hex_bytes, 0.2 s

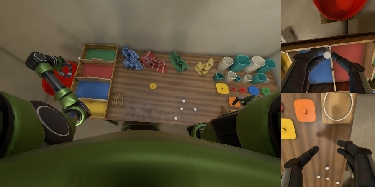R 610 709 170, 0 100 0, 2 0 -100, 45, tips 0 -32 146, 12 30 147, -12 30 147. L -515 711 433, 0 100 -1, 29 0 96, 10, tips 0 14 144, 12 -14 146, -12 -12 146. Base. Head 0 69. Camera 836, 0 93 36, 100 0 0

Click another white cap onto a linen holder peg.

800800800800800800A47800800800800800800800800800800800800800800800FFF800800800800800800800800800800800800800800
